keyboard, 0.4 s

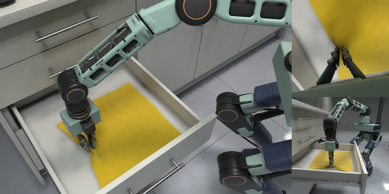R -183 798 481, 0 100 0, 78 0 62, 8. Camera 1302, 0 76 65, 100 0 0

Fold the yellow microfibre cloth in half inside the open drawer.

> d8 r19 w6 x1
